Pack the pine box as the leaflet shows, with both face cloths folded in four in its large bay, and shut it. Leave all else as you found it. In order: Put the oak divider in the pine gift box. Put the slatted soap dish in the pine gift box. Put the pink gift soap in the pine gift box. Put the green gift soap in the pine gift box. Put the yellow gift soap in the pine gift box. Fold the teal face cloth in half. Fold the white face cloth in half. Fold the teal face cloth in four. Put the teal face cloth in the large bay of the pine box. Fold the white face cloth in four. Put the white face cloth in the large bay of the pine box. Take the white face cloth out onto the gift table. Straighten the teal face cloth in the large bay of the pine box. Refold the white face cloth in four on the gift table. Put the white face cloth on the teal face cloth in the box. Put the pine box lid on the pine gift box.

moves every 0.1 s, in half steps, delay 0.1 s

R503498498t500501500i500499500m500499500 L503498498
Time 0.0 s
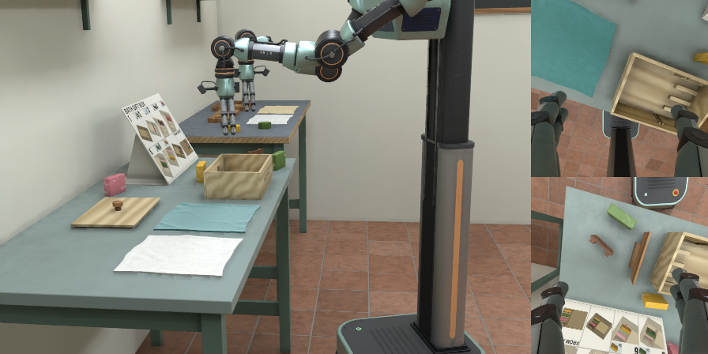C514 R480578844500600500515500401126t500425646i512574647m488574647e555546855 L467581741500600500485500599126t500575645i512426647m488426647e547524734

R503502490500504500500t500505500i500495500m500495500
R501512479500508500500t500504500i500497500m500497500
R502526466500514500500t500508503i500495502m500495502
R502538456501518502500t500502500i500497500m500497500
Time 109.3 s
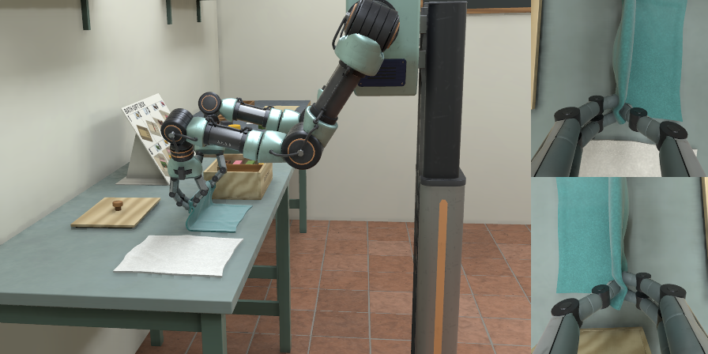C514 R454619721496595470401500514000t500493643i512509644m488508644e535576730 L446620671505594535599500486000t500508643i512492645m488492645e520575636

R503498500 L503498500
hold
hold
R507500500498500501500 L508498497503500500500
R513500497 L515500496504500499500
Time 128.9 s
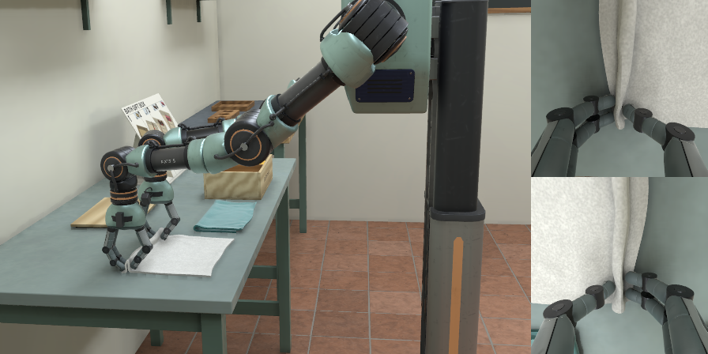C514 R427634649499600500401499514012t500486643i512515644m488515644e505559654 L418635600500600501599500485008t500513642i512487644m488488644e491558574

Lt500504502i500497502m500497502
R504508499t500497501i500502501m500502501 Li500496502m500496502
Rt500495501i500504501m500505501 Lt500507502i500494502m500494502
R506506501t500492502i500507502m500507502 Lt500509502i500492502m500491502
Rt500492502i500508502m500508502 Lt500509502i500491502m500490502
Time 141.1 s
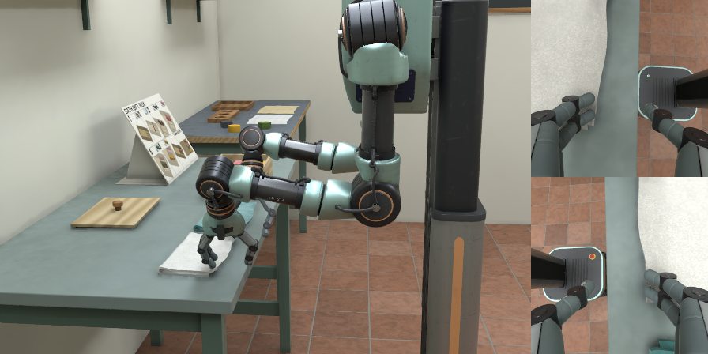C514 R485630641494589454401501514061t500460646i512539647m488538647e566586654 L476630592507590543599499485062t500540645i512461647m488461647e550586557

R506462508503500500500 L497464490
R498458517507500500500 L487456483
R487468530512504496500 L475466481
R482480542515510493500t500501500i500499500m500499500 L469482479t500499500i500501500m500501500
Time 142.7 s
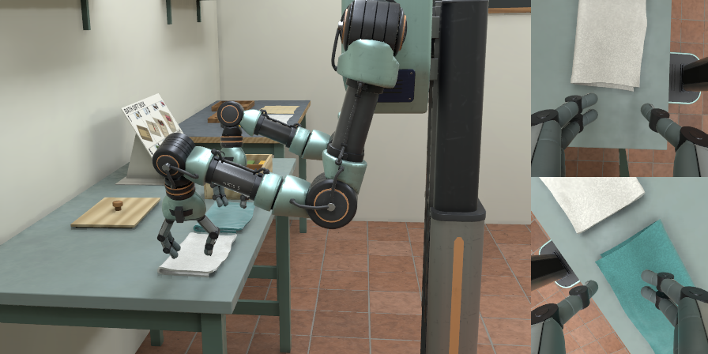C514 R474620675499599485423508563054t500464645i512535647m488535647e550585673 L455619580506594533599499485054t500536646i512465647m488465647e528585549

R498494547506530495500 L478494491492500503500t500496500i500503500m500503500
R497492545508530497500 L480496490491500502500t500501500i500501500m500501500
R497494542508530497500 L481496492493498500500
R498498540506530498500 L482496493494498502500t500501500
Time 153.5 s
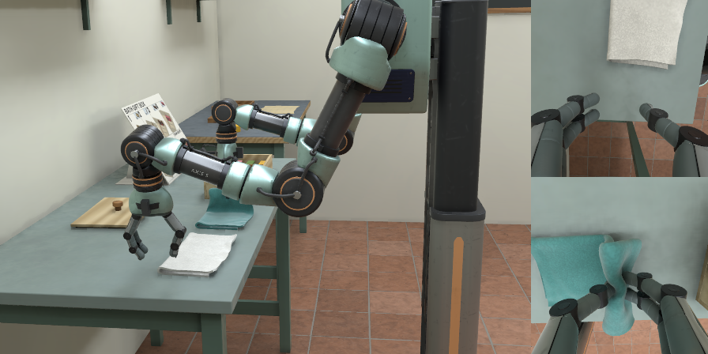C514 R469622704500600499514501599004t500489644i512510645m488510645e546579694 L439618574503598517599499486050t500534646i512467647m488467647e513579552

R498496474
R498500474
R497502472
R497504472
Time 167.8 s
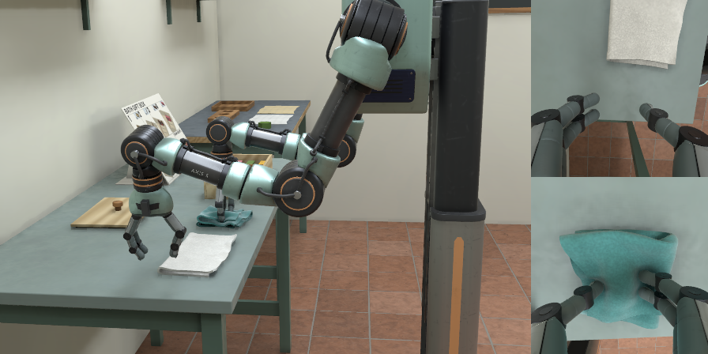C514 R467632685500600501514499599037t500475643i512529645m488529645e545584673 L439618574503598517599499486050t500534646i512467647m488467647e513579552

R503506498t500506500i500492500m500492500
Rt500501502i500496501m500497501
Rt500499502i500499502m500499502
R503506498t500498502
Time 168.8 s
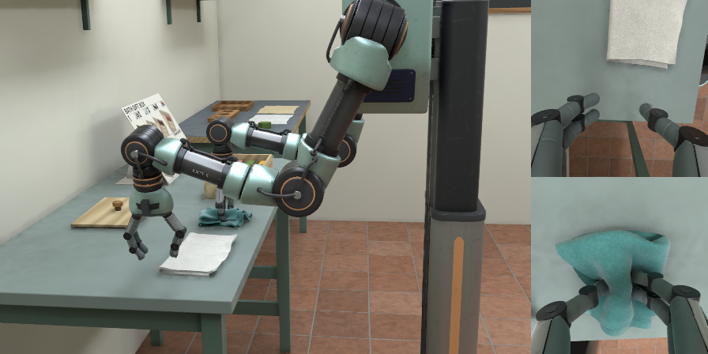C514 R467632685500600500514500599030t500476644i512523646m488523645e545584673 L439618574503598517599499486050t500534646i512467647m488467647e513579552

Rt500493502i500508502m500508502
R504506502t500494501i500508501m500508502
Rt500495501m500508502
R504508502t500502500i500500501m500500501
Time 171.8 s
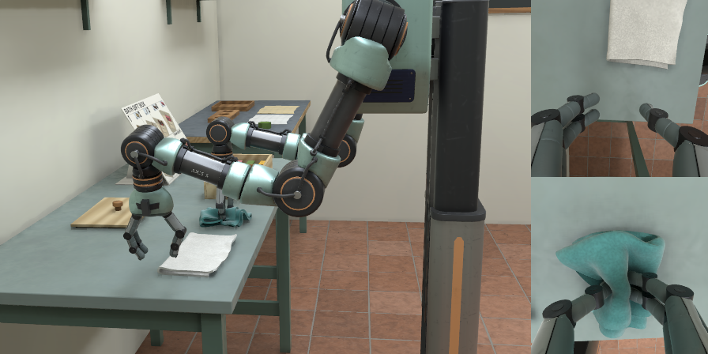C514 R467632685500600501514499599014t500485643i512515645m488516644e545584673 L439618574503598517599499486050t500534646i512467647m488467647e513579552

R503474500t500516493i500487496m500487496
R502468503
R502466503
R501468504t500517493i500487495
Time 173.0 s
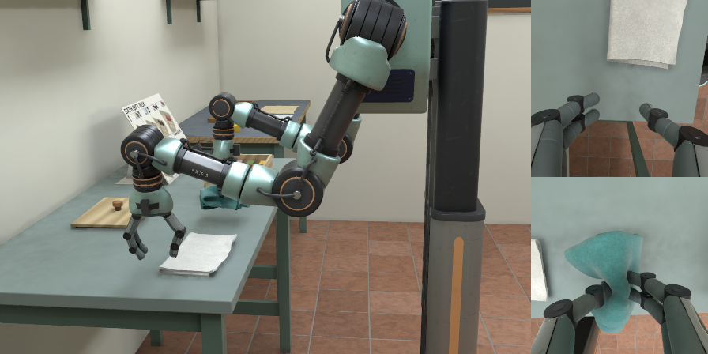C514 R467616689496600500514501599013t500484644i512514645m488514645e544583680 L439618574503598517599499486050t500534646i512467647m488467647e513579552

hold
hold
hold
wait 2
R502490509
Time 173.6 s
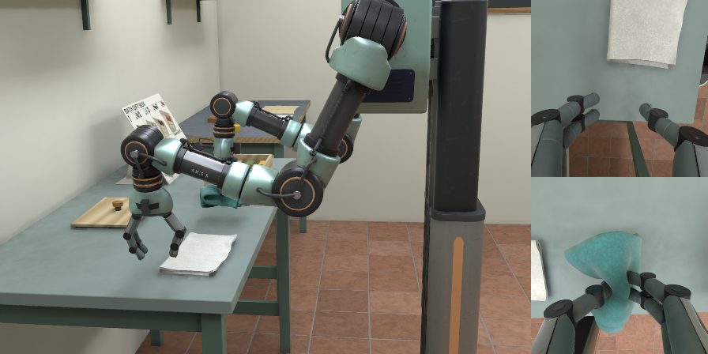C514 R467615690496600501514500599013t500484644i512514646m488514645e544583680 L439618574503598517599499486050t500534646i512467647m488467647e513579552

R503480518501500504500
R505474529
R503470538501500504500
R500468540500500507500
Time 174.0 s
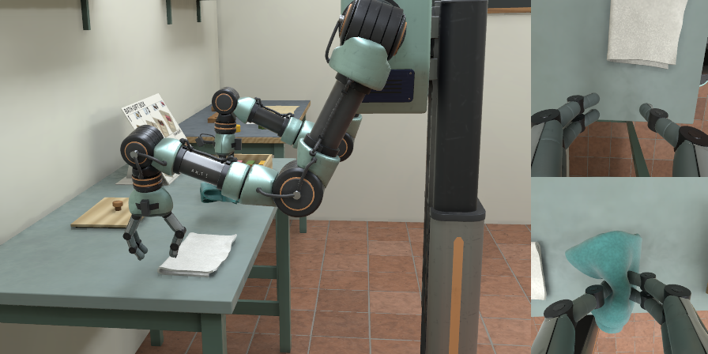C514 R467612693494600501514500599013t500485644i512514646m488514645e545582685 L439618574503598517599499486050t500534646i512467647m488467647e513579552

R500470543
R501474544500500503500
R501476544
R501476544501500502500
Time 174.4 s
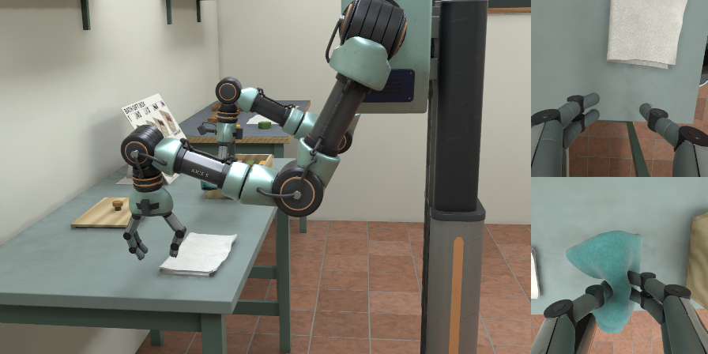C514 R467606703490600501514500599013t500485644i512514646m488514645e546578697 L439618574503598517599499486050t500534646i512467647m488467647e513579552

R502478546
R504478548
R505478549
R505480549
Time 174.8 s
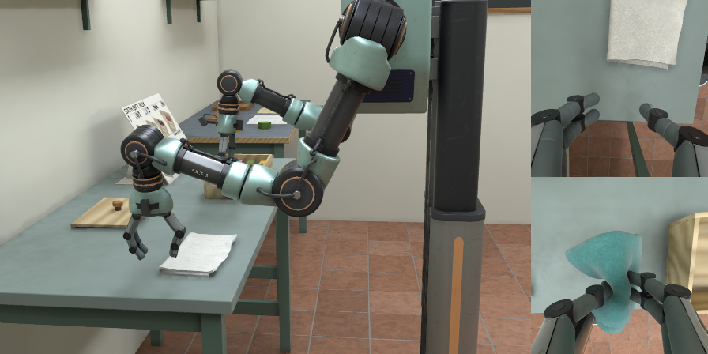C514 R467602713490599502514500599013t500485644i512514646m488514645e547572707 L439618574503598517599499486050t500534646i512467647m488467647e513579552

R506482548
R506486551
R506492551
R505494549
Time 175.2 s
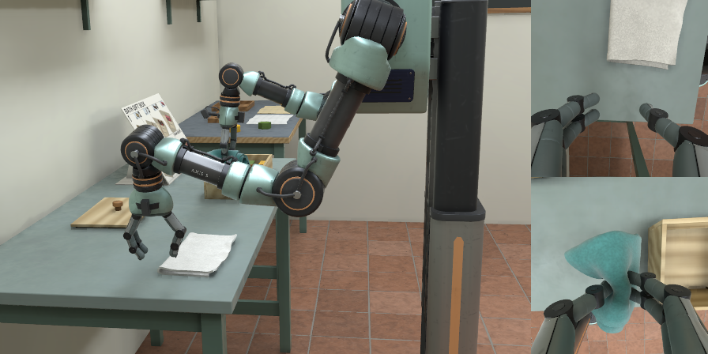C514 R467598724490599502514500599013t500485644i512514646m488514645e549566717 L439618574503598517599499486050t500534646i512467647m488467647e513579552

R505496549
R505496549
R508494550500500500500
R509496548500500497500
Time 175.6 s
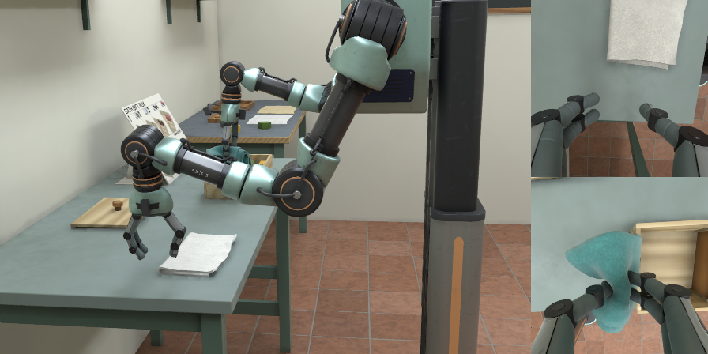C514 R468598736490600501514500599013t500485644i512514646m488514645e550560723 L439618574503598517599499486050t500534646i512467647m488467647e513579552

R508496550
R506496548500500497500
R508496547
R508500547500500497500
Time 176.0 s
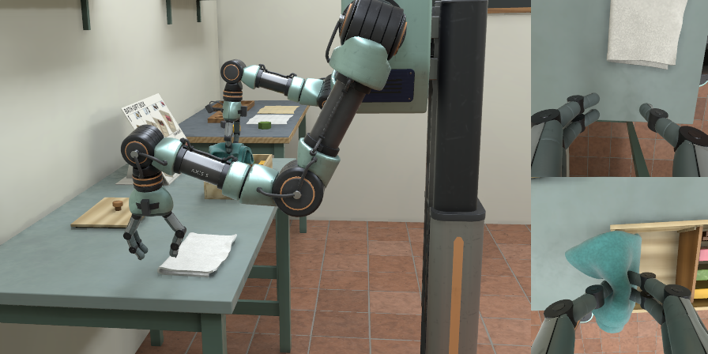C514 R469598747492600501514500599013t500485644i512514646m488514645e549556726 L439618574503598517599499486050t500534646i512467647m488467647e513579552

R509502548
R511506547500500497500
R511510544
R506516544500500497500
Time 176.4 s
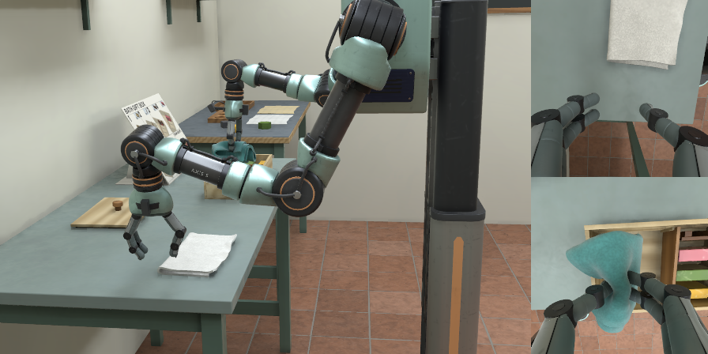C514 R471599758494600501514500599013t500485644i512514646m488514645e548553728 L439618574503598517599499486050t500534646i512467647m488467647e513579552

R503524540501500494500
R502536526501500494500
R504540515501500494500
R505534506
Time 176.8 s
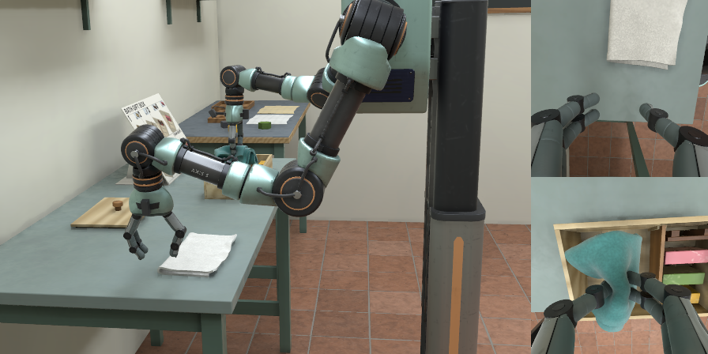C514 R472605767498600500514500599013t500485644i512514646m488514645e542552727 L439618574503598517599499486050t500534646i512467647m488467647e513579552

R506524501500500497500
R503512498
hold
hold
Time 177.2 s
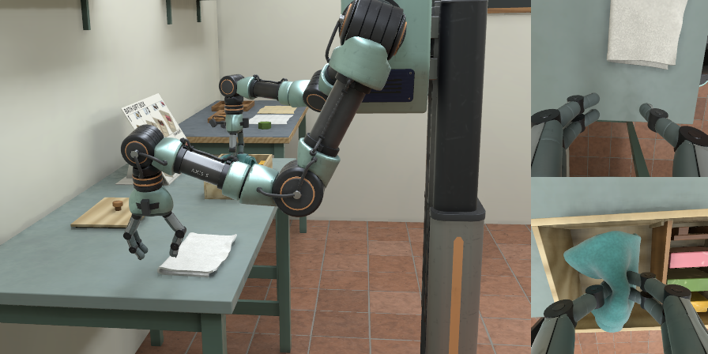C514 R472611768500600500514500599013t500485644i512514646m488514645e540553725 L439617574503598517599499486050t500534646i512467647m488467647e513579552

R503496498
hold
hold
hold
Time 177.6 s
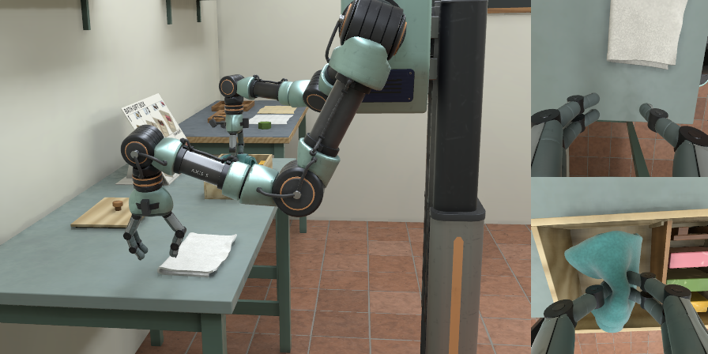C514 R472611768500600500514500599013t500485644i512514646m488514645e540553725 L439618574503598517599499486050t500534646i512467647m488467647e513579552

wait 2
R502502496
R502508496
R505516496
R504518499
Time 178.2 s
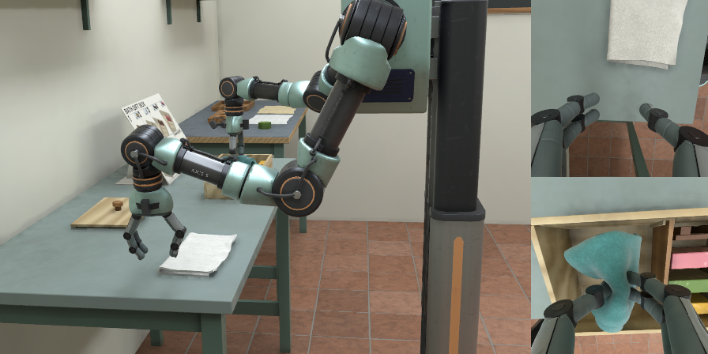C514 R472613768500600500514500599013t500485644i512514646m488514645e540554725 L439618574503598517599499486050t500534646i512467647m488467647e513579552

R503520498
R502522496
R502522496
R502522499
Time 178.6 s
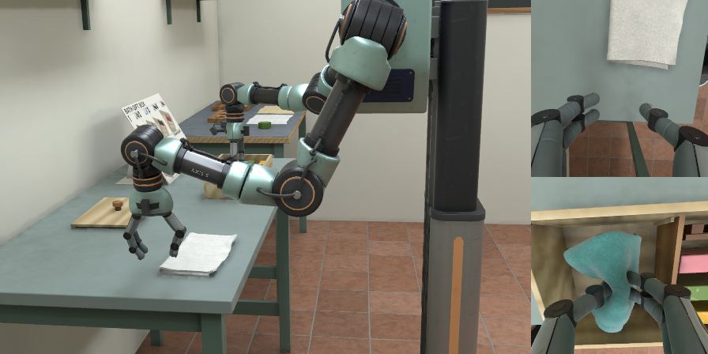C514 R473618767500600500514500599013t500485644i512514646m488514645e539555724 L439618574503598517599499486050t500534646i512467647m488467647e513579552

R502522499
R501522494
R501520492
R501518492
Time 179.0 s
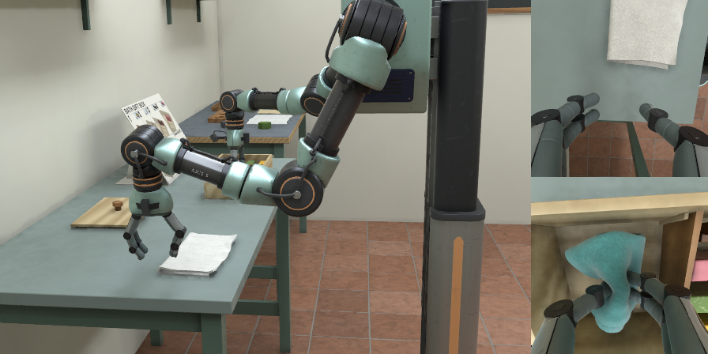C514 R472624767500600500514500599013t500485644i512514646m488514645e537556722 L439618574503598517599499486050t500534646i512467647m488467647e513579552

R502518489
R501516484
R499512483
R502506486
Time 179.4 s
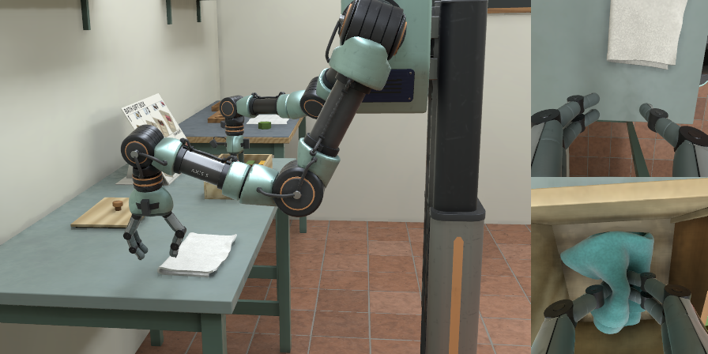C514 R472628765500600500514500599013t500485644i512514646m488514645e537558720 L439618574503598517599499486050t500534646i512467647m488467647e513579552

hold
hold
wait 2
R500500497t500515494i500488496m500488496
Rt500506498i500496499m500496499
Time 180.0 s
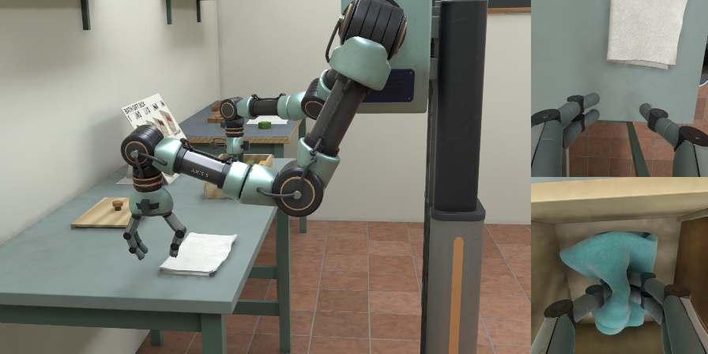C514 R472629764500600500514500599013t500485644i512514646m488514645e538559720 L439618574503598517599499486050t500534646i512467647m488467647e513579552

R502500496t500497501i500504501m500504501
R503502498t500495501i500505501m500505501
Rt500495501i500505501m500505501
Ri500504500m500504500
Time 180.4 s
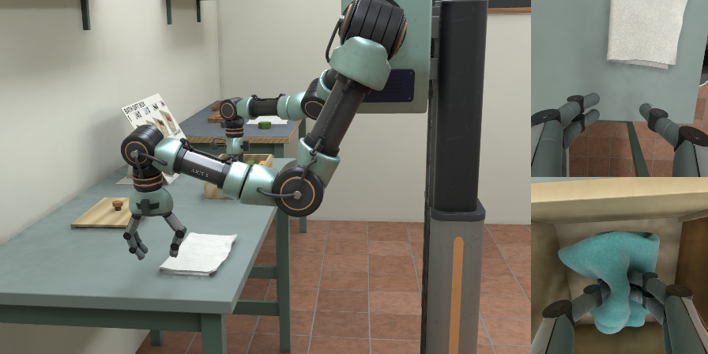C514 R472629764500600500514500599020t500480645i512518647m488518646e537559720 L439618574503598517599499486050t500534646i512467647m488467647e513579552

Rt500495500i500507500m500506500
R502502499t500495500m500506500
Ri500506500m500506501
Rt500495500i500506500m500506501
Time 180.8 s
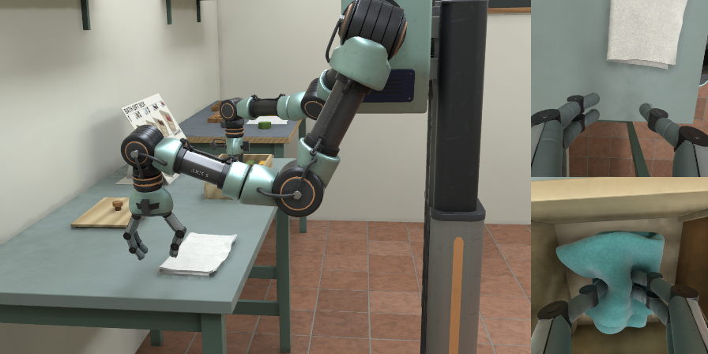C514 R472629764500600500514500599031t500475646i512523646m488523646e537559720 L439618574503598517599499486050t500534646i512467647m488467647e513579552

Rt500495500i500506500m500507501
R504502499t500495500i500507501m500507501
Rt500495499i500507500m500508500
Rt500495499i500508500m500509500
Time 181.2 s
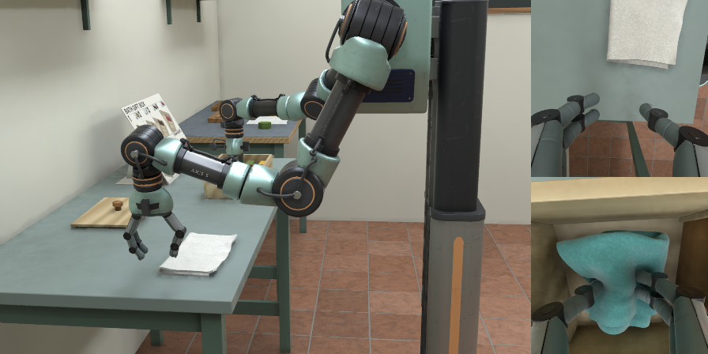C514 R472629764500600500514500599041t500470646i512528646m488528647e537559719 L439618574503598517599499486050t500534646i512467647m488467647e513579552

R503502500t500494500i500508500m500510500
Rt500497500i500509500m500510500
Rt500498501i500508500m500509500
R503502498t500497500i500509500m500509500
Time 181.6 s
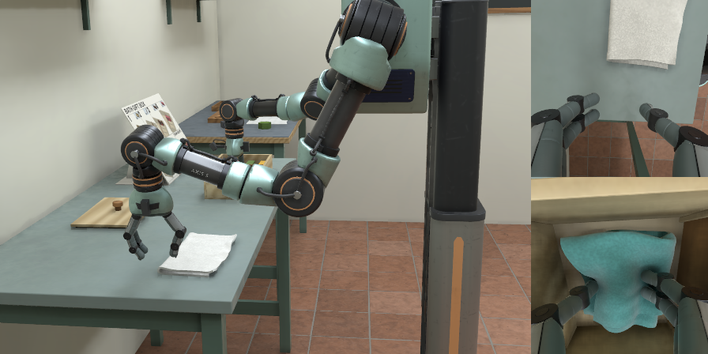C514 R472630764500600500514500599055t500464645i512535646m488536646e537559719 L439618574503598517599499486050t500534646i512467647m488467647e513579552

Ri500508500m500508500
Ri500506501
R503502500i500505501m500505500
Rt500504500i500497501m500497501
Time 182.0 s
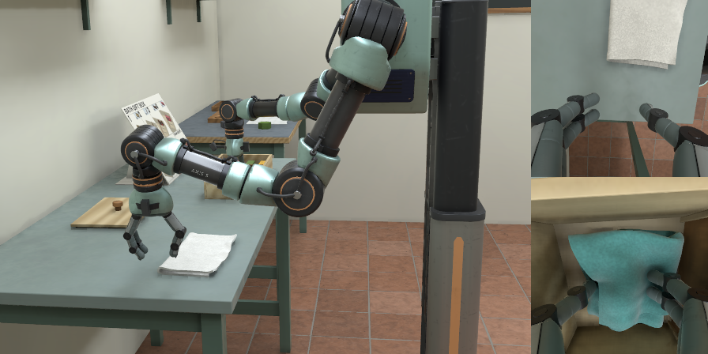C514 R472630763500600500514500599065t500461645i512543646m488543646e537559719 L439618574503598517599499486050t500534646i512467647m488467647e513579552

Rt500510499i500491500m500491500
Rt500516497i500486499m500486499
R503504498t500515497i500485499m500486499
Rt500509499
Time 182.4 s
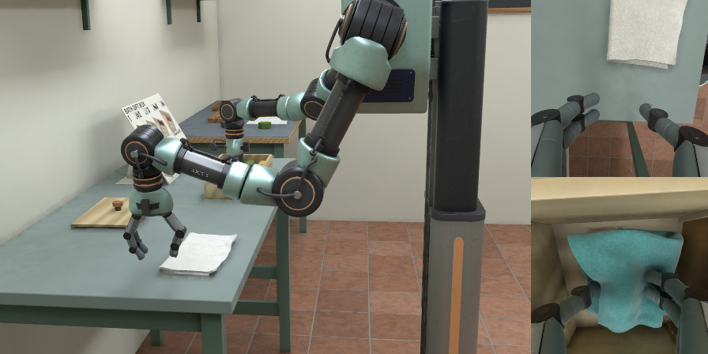C514 R472630764500600501514499599051t500470644i512538646m488538646e537559719 L439618574503598517599499486050t500534646i512467647m488467647e513579552

Rt500502501i500494500
Ri500496500
Rm500497501
Rt500499501m500498501
Rt500498501i500500501m500500501
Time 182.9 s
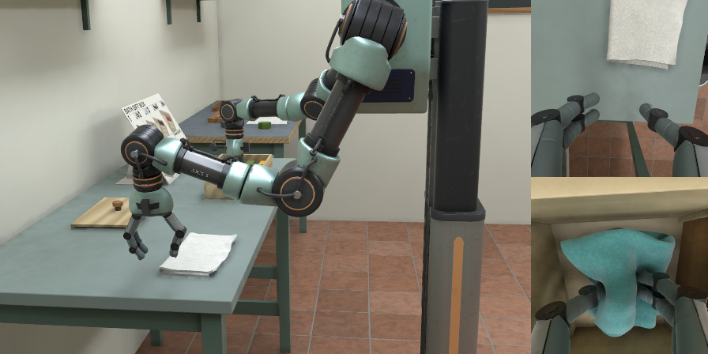C514 R472630764500600501514499599035t500477644i512529646m488529646e537559719 L439617574503598517599499486050t500534646i512467647m488467647e513579552

R502500496t500492501i500504501m500504501
Rt500487501i500508501m500508501
Rt500486501i500509501m500509501
Ri500509500m500509500
Rt500495500i500508500m500509500
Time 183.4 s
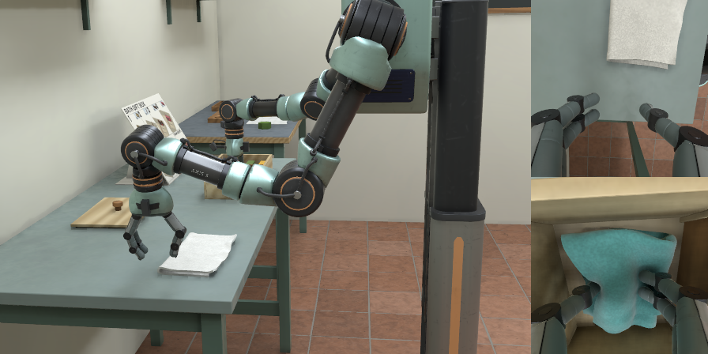C514 R472630764500600501514499599051t500465645i512533646m488533646e537559719 L439618574503598517599499486050t500534646i512467647m488467647e513579552

Ri500507500
Rm500506500
Rt500499500i500505501m500505501
R504500499
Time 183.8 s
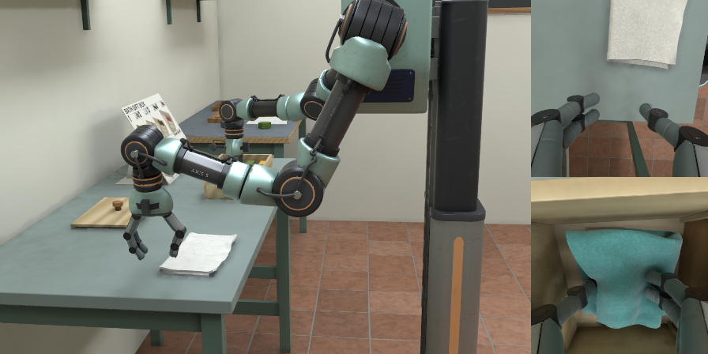C514 R472630764500600501514499599063t500460646i512540646m488540646e537559719 L439618574503598517599499486050t500534646i512467647m488467647e513579552

Rm500504501
R504500499
Rt500499500
Ri500502500
R504498502t500499500
R503498500t500499500m500502500
R503498500i500501500
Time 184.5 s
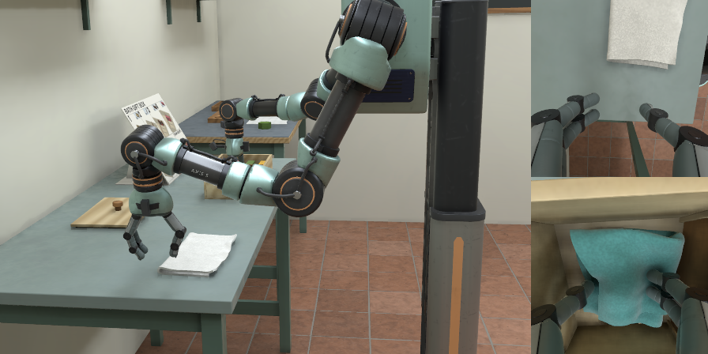C514 R472629764500600501514499599066t500459646i512542647m488542647e537559719 L439618574503598517599499486050t500534646i512467647m488467647e513579552

Rm500501500
hold
Ri500499500
Rm500500499
Rm500499500
hold
R503494498t500502500i500499500m500499500
R505486496t500506499i500496500m500496500
R505476496t500502500i500498500m500498500
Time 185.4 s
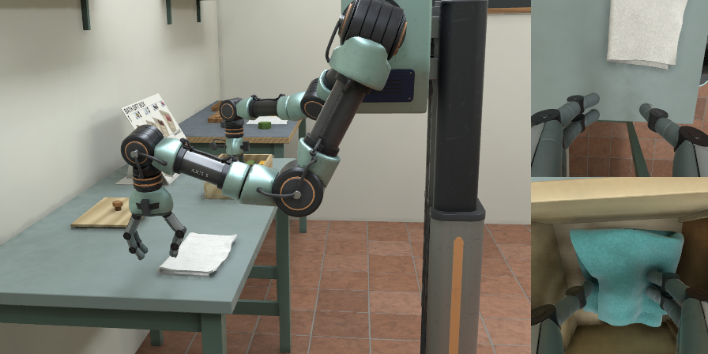C514 R472629764500600500514500599066t500459646i512542647m488541646e537559720 L439618574503598517599499486050t500534646i512467647m488467647e513579552

R503464498t500507499i500494500m500494500
R503460498t500501500i500499500m500499500
R503458498t500499500i500498500m500499500
R503458498t500498500i500499500m500499500
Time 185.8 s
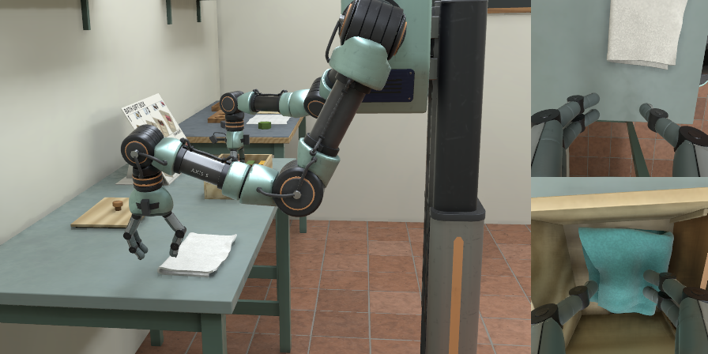C514 R473623764500600500514500599056t500465645i512537647m488537646e540558721 L439617574503598517599499486050t500534646i512467647m488467647e513579552

R503460498
R504458499t500502500
R504456499t500507499i500495499m500495499
R503464498t500502500i500498500m500498500
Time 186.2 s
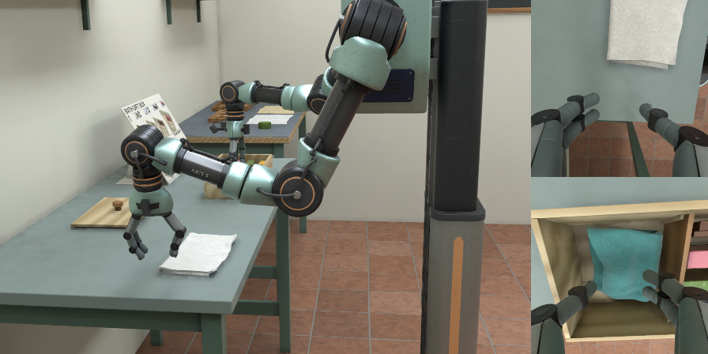C514 R473614764500600500514500599057t500463645i512537647m488537646e542556724 L439618574503598517599499486050t500534646i512467647m488467647e513579552

R503472498t500508499i500493499m500493499
R503482498t500498501i500500501m500500501
R500490497
hold
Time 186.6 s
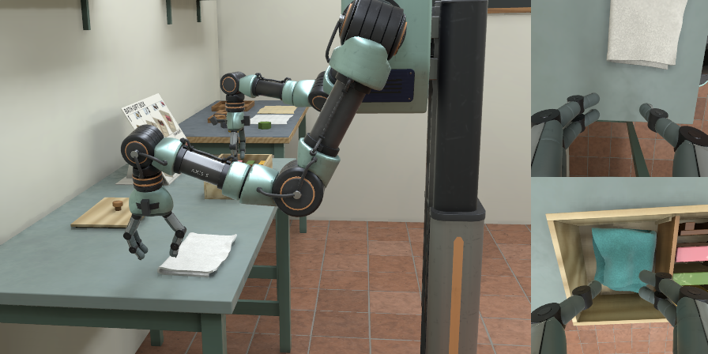C514 R473609764500600500514500599046t500469645i512532646m488532646e543554726 L439618574503598517599499486050t500534646i512467647m488467647e513579552

R502498499500498500500i500501500m500501500
R503498498
hold
B500502500
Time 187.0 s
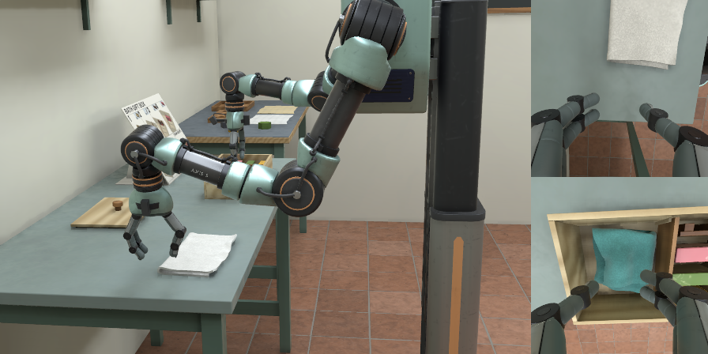C514 R473608764500600500513500599052t500465646i512534647m488534647e543554726 L439618574503598517599499486050t500534646i512467647m488467647e513579552

B500510500
B500523500
B500535500
B500545500
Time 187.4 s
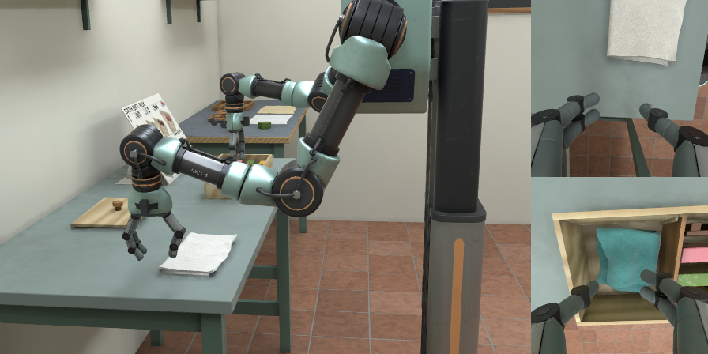C514 R473609761500600499513501599052t500465646i512534647m488534647e543554721 L439617571503599517599499486050t500534646i512467647m488467647e513579548

B500553501
B500560501
B500563501
B500566500
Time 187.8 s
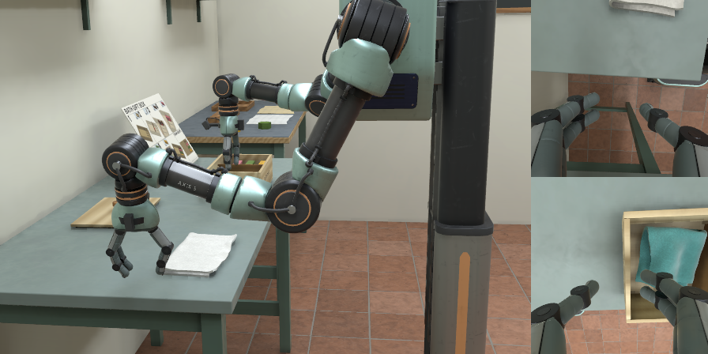C514 R469608737500600500513500599052t500465646i512534647m488534647e539554699 L435618547503598517599499486050t500534646i512467647m488467647e509579525

B500564500
B500562501
B500556501
B500550500
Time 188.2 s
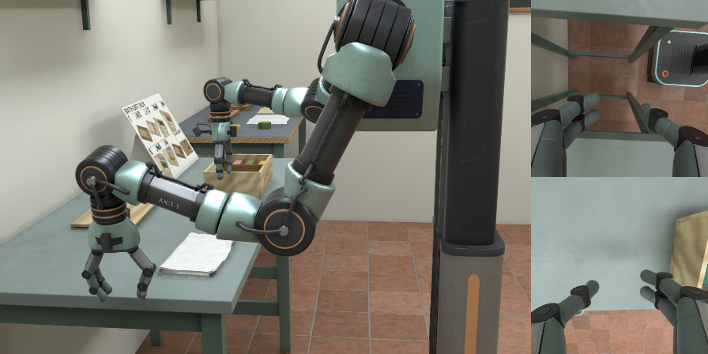C514 R464608709500600500513500599052t500465646i512534647m488534647e535554672 L431618519503598517599499487050t500534646i512467647m488467647e505579498

B500541500
B500529500
B500518500
hold
